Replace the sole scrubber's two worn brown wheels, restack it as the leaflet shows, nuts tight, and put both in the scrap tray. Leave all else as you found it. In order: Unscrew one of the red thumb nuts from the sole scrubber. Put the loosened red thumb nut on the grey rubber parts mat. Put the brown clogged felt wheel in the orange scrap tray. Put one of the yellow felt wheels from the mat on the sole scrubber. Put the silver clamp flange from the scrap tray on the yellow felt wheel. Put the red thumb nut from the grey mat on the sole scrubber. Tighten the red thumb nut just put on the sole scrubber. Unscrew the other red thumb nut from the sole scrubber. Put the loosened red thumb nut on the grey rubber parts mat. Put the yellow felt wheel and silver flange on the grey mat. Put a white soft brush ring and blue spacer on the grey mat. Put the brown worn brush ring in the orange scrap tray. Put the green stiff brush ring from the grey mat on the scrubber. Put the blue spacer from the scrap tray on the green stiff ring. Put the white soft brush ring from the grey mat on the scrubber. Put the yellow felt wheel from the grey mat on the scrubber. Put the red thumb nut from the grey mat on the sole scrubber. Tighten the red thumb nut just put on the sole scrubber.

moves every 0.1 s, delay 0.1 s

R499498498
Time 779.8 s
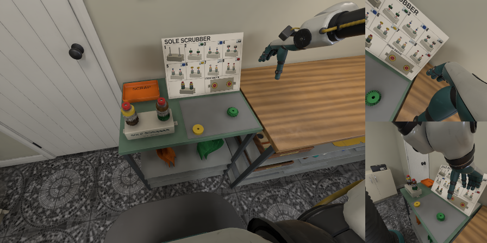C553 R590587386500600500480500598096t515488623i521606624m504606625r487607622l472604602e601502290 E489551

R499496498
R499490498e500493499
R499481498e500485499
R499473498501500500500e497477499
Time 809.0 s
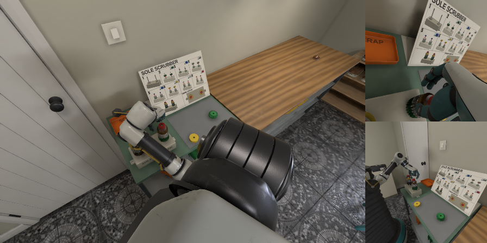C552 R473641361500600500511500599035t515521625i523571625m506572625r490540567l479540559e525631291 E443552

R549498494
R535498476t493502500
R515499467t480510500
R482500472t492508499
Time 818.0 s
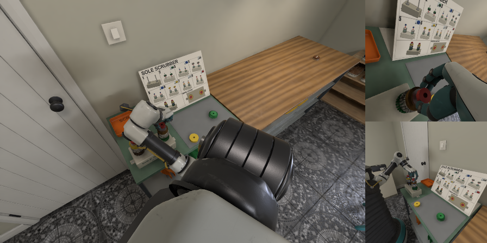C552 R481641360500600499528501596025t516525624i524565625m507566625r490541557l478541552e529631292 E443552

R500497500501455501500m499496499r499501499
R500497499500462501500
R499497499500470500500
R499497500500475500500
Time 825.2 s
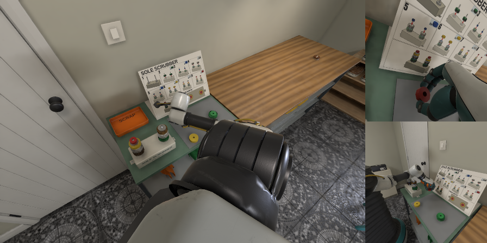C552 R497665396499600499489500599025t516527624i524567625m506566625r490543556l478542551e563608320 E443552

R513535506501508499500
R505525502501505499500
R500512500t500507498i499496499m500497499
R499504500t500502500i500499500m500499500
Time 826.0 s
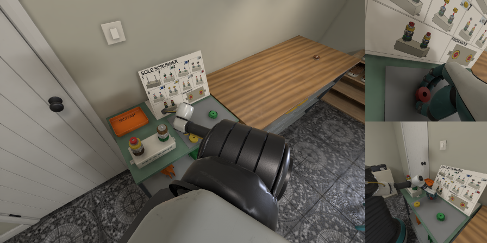C552 R504682399500600500501500600028t515525624i524568625m506567625r490543556l478542551e556615315 E443552

Rt500489500m500508500r500499504l500499503
Rt500489500r500498507l501498505
R499498499t500492500i500502500m500502500r500499504l501500503
R499486499i500502500r500500503l500500503
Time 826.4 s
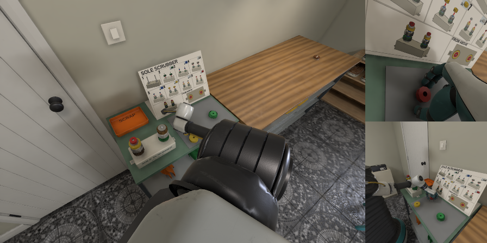C552 R504682399500600500501500600047t515515624i524577625m506577625r490541560l478540555e556615314 E443552

R498471499500499500500i500505500m500504500r500500502l500500502
R492458496500498500500t500498500i500506500m500506500r500500502
R484453491500497500500t500499500r500500502l500500501
R477451486500496500500t500496500i500506500m500506500l500500501
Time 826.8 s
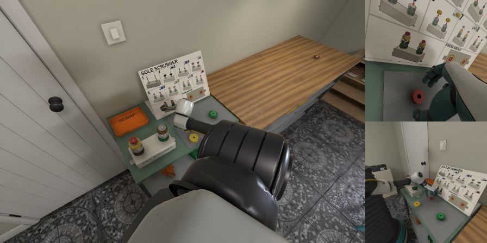C552 R503673398500600500500500600056t515510624i524581625m506581625r490541564l478540558e561611318 E443552

R474451483500495500500r500499501
R473452482499495500500r500499501
R472453481499496500500l501499501
R472454477499496500500
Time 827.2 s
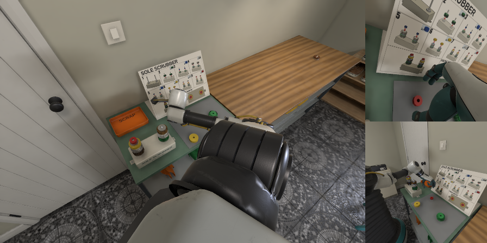C552 R494654392499600500494500600065t515507624i524587625m506587625r490540566l478540559e564605323 E443552

R473457471500495500500
R477463463500495499500
R482471456500495499500
R487483450499496500500
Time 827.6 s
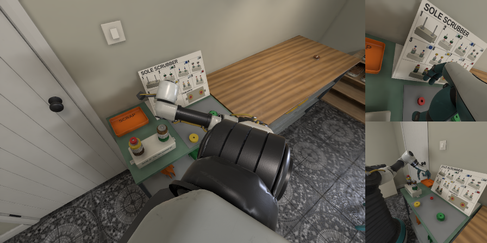C552 R484637381500600500488500599066t515506624i524587625m506587625r490540566l479539560e559607324 E443552

R490495448499496500500
R493508456499496500500
R496519470
R498528485500498499500
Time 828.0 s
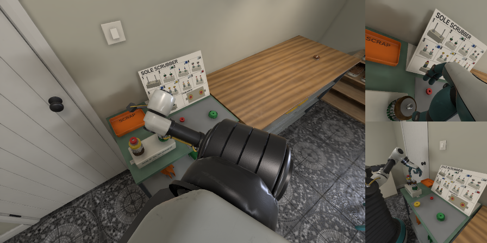C552 R480634363499600500482500598066t515506624i524587625m506587625r490540566l479539560e550622307 E443552

R499535494t500505500i500495500m500497500
R500529498t500506500i500494500m500495500
R500517499t500509500i500491500m500492500
R499506499t500505500m500495500
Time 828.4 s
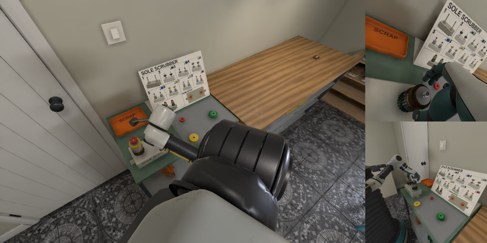C552 R480646359500600499481501598059t515510624i524583625m506584625r490540566l479539560e549626295 E443552

R498502500t500504500i500495500m500495500
R498501500t500503500i500497500m500496500
Rt500501500i500499500m501500500
Rt500506500i499498500m500499500r500500498l500500499
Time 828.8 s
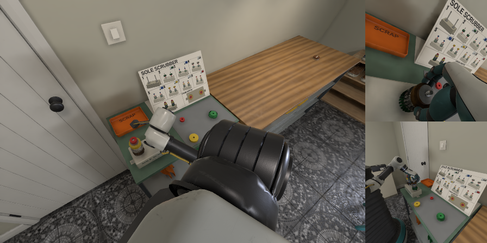C552 R480648359500600500481500598048t515515624i524577625m506577625r490540566l479539560e549627294 E443552

Rt500511499i499494500m500496499r500500497l500500497
Rt501512499m500495499r500500497l501500497
Ri500493499m500494499r500500497
Rt501512498r500500497l501501497
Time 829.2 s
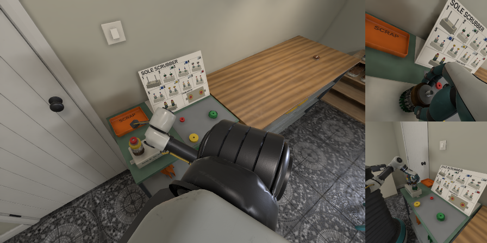C552 R480649359500600500481500598045t515516624i524577626m506577625r490540563l479539557e549627294 E443552

R500499499i499493499r500500497
Rr500500497l500500498
Rr500500497l500500498
hold
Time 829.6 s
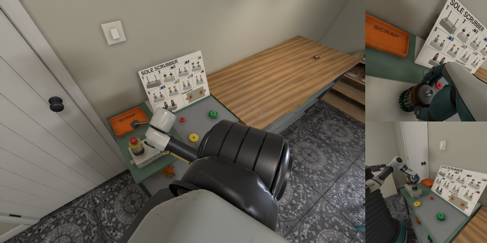C552 R480649359500600500481500598043t515518624i524575625m506576625r491540559l479540554e550627294 E443552

Ri500493499m500494499r500501498l500501498
hold
R499490499
R499468500t501513499m500494499r499501499l500501499
R496455503500499500500
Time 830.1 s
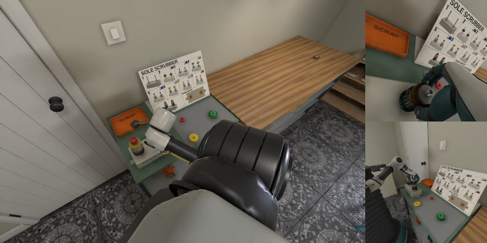C552 R480648359500600499481501598045t515516624i525576626m506576625r491541557l479540552e550626295 E443552

R489463508500496500500
R480482517500493500500t501513498m500496499r500502499l500501500
R469498527500489500500t501511498i499494499
R462506535500487500500t501510499i499495499m500497499r500501500
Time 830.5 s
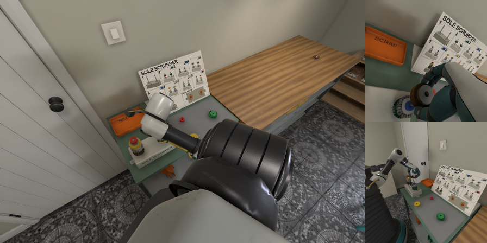C552 R477635363500600500476500597045t515516625i525576625m506576625r490542556l479542551e546624306 E443552

R459510537500486500500
R458511538500486500500t502513498i499493499m500495499
R458513539501485501500t502514498
R459514539501486501500i499492499
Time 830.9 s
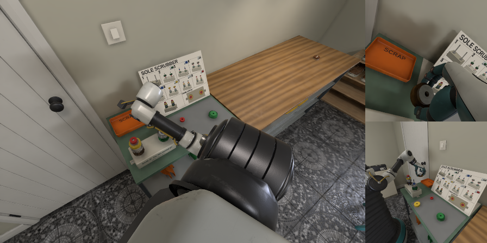C552 R462638377501600499458501591045t515516625i524576625m506576625r490543556l478542551e532623313 E443552

R461517538501486501500t501513498
R463520536501486501500
R465528533501486501500
R469535528501486501500
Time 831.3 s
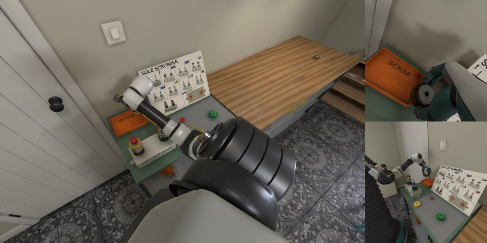C552 R446646392500600499441501581045t515516624i524576625m506576625r490543556l478542551e516619319 E443552

R473542522501486501500
R480544515501486501500
R489539507502489500500
R496529501502492500500
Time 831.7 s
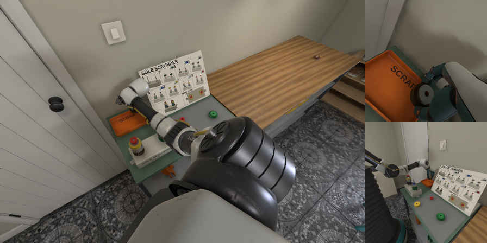C552 R435662402500600498427501568045t515516624i524576625m506576625r490543556l478542551e502613323 E443552

R500515498
R501504498
hold
hold
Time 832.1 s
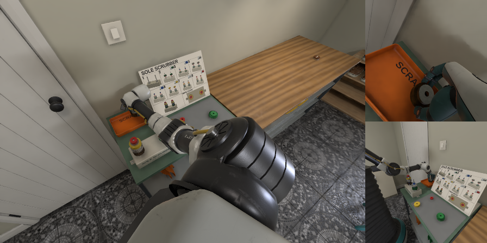C552 R434670403500600500422501563045t515516624i524576625m506576625r490543556l478542551e500611324 E443552

hold
hold
R501498498
R502497497
hold
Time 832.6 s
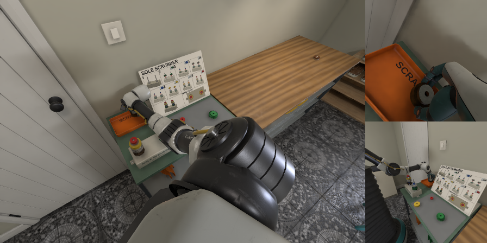C552 R434670403500600500422500563045t515516624i524576625m506576625r490543556l478542551e500611324 E443552

hold
hold
R498516499
R497533500
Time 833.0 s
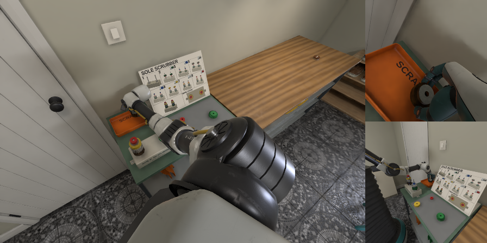C552 R435670403500600500422500563045t515516624i524576625m506576625r490543556l478542551e500612324 E443552

R498531498
R499515498t500510499i499494499m500496499
R500505497t500503500i500498500m500499500
R501502497t500499500i500501500m500501500
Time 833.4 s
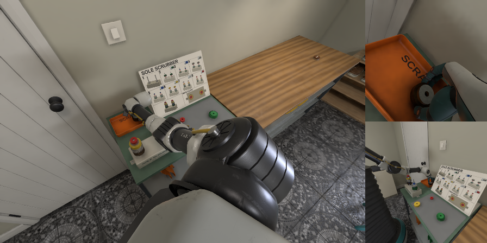C552 R434681403500600500422501563045t515516625i524576625m506576625r490543556l478542551e495609324 E443552

R501500498t500497500i500503500m500503500
Rt500495500i500505500m500505500
Rt500490500i500511500m500511500r500500503l500498502
Rt500493500i499508500m500508500r500499504l500499503
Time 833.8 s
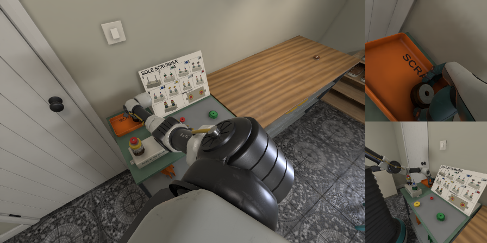C552 R434682403500600500422500563054t515511625i524581626m506580626r490543556l478542551e494608324 E443552

Rm500507500r500498507l501498505
Rl500499503
R501488499m500501500r500500503
R501472499m500499500r500500502l500500502
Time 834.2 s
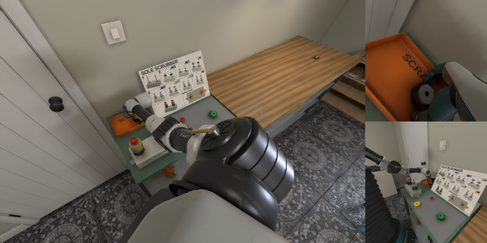C552 R434681403500600500422500563067t515506625i524587626m506589626r490541563l478540556e494608324 E443552

R505459497500503500500r500500502
R511453493500508500500
R521453488500512500500r500499501l500500501
R530455485500514500500l500500501
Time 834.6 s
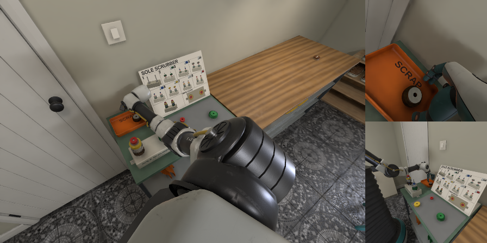C552 R437666401500600500427500568067t515506625i523587626m506588626r490541565l478540558e502613322 E443552

R538459482499514500500
R543462482499515500500
R545464482499515500500
R545465481499515500500l501499501
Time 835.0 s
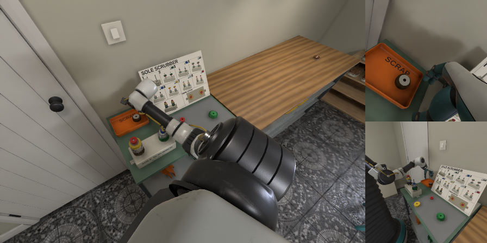C552 R452650395500600500442500581067t515506625i523587626m506588626r490540566l478540559e520619320 E443552

R546469480499515499500
R547476479499515499500
R549484479500516499500
R550495478500515500500
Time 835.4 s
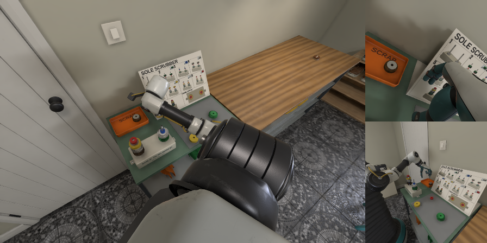C552 R470640387500600500460500592067t515506625i523587626m506588626r490540566l479539560e542616322 E443552

R551506478499515500500
R549518478499515500500
R545526480499515499500
R541532481499515499500
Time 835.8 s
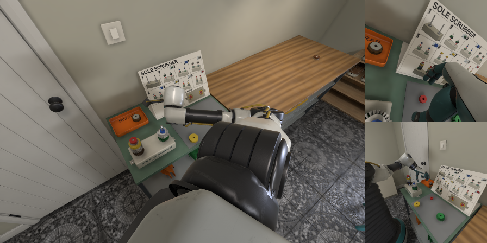C552 R490644379499600500480499598067t515506625i523587626m506588626r490540566l479539560e570596327 E443552

R540535482499515500500
R540537483499515500500
R540537484500515500500
R539537483500516499500
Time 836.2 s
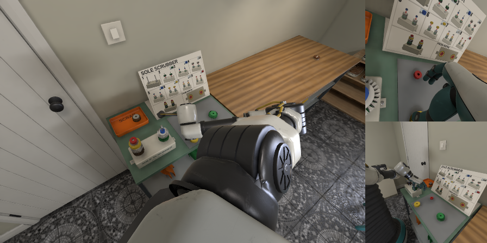C552 R507658372499600500501500600067t515506625i523587626m506588626r490540566l479539560e581588324 E443552

R534535484500514499500
R524531488500511500500
R514524493500508500500
R504511497
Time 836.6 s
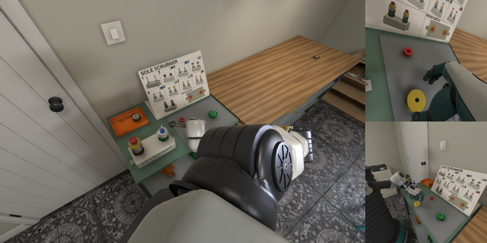C552 R519672367499600500519500598067t515506625i523587626m506588626r490540566l479539560e584598308 E443552

hold
hold
hold
hold
R498499500
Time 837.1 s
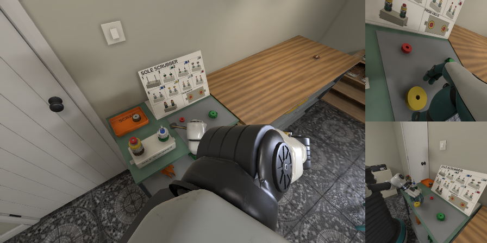C552 R520674367499600500521500598067t515506625i523587626m506588626r490540566l479539560e583601305 E443552

hold
hold
R498499500
hold
hold
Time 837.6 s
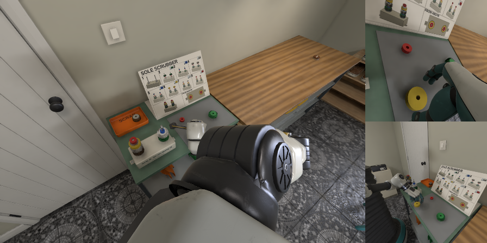C552 R520674367499600500521500598067t515506625i523587626m506588626r490540566l479539560e583601305 E443552

R500510501
R501520501t500504500i500496500m500495500
R501519500
R499510498t500509500i500490500m500490500
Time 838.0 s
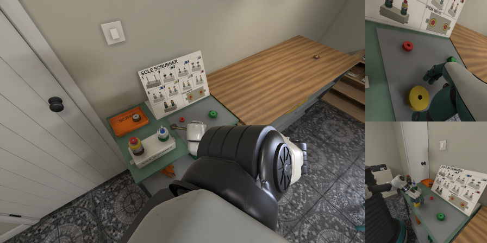C552 R520678367499600500521500598065t515506625i523586626m506587626r490540566l479539560e581605302 E443552

R498504499t500510500i500495500m500495500
R499502499t500503500i500495500m500495500
Rt500503500i500496500m500497500
Ri500498500
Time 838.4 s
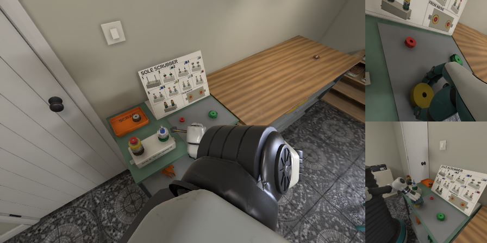C552 R520681367499600500521500598049t515515625i523579626m506579626r490540566l479539560e579608299 E443552

Rt500507499i500497499m500497499r500501498l500501498
Rt500511498i500496499m500495498r500500497l501500497
Rr500500497l501500497
R497491500t501512499i499493500m500493499r500500497l501500497
R495477501500498500500t501511499r500500497
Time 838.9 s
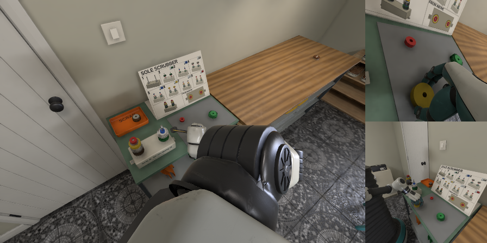C552 R520681367499600500521500598046t515516624i524577625m506577625r490540563l479539557e579608299 E443552

R488464504500496500500r500500497l500500498
R478458508500493499500r500500497l500500498
R470456512500492499500
R466456515500491500500r500501498l500501498
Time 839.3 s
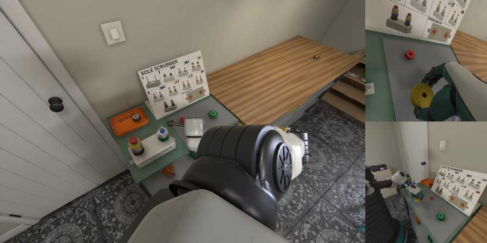C552 R515668369500600500514500599045t515516625i524576626m506576626r491540559l479539554e582600308 E443552

R465457516499492500500
R465456517499492500500
R463455515500492500500r499501499l500501499
R462456511500491500500
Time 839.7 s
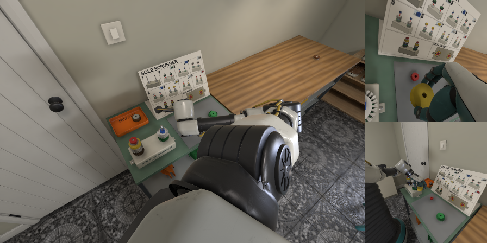C552 R502650376500600499503501600045t515516625i524576626m506576626r491541558l479540552e579588325 E443552

R462460500500492500500
R462466487500492500500i500495499r500501499l500501499
R466476473500492500500
R472488461501492500500
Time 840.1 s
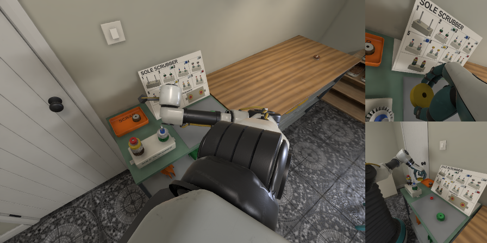C552 R487636374499600499492501600045t515516625i524576626m506576626r490542556l478542551e568598326 E443552

R479498458501493500500
R486508466500494500500
R492511478500496499500
R497508489
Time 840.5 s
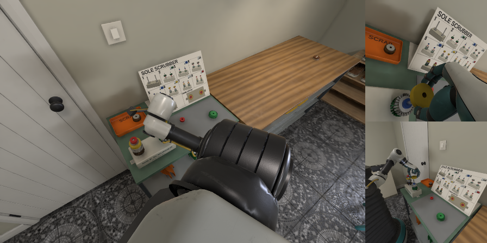C552 R481636361499600500482500598045t515516625i524576626m506576626r490542556l478542551e551622306 E443552

R499502497500499500500
hold
hold
hold
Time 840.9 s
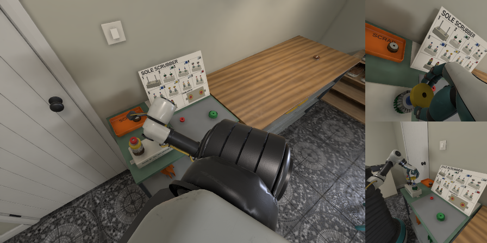C552 R480637359500600500481500598045t515516625i524576626m506576626r490542556l478542551e549625301 E443552

hold
R498499498
R498499498
hold
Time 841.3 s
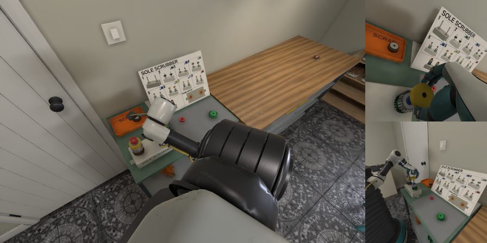C552 R480637359500600500481500598045t515516625i524576626m506576626r490542556l478542551e548625301 E443552

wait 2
R499499500
R500500500
R500501499
R499501499
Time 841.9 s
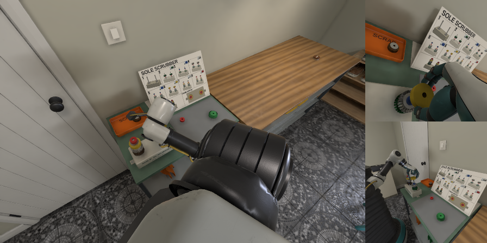C552 R480637359500600500481500598045t515516625i524576626m506576626r490542556l478542551e549625301 E443552

R498501499
R499502499
R499503499
R500503499
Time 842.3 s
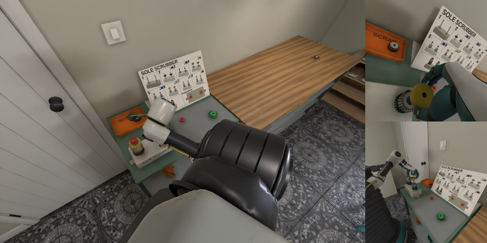C552 R480638359500600500481500598045t515516625i524576626m506576626r490542556l478542551e549625300 E443552

hold
hold
Ri498494499r500501500
hold
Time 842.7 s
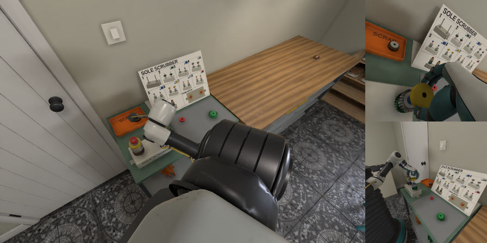C552 R480639359500600500481500598045t516516625i524576626m506576626r490542556l478542551e549625300 E443552

R499506499
R498519499
R498524499
R498517498
